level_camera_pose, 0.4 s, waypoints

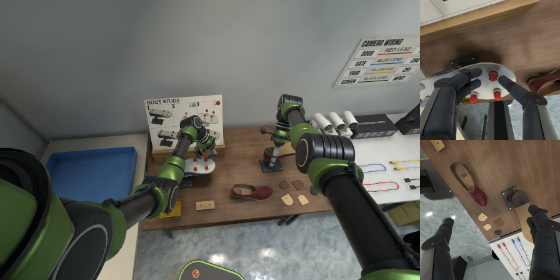R 291 752 503, 0 100 0, 28 0 96, 126, tips 0 -75 146, 12 74 147, -12 74 147. L -27 863 547, -7 100 1, 98 7 -20, 29, tips 0 23 145, 12 -22 147, -12 -23 147. Base. Camera 1841, 0 80 60, 100 0 0
R573688376500600500528500596126t500500500i500500500m500500500 L493716387493600501598507480029t500500500i500500500m500500500 B500500500

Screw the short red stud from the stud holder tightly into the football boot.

L493718386498600498567503574028
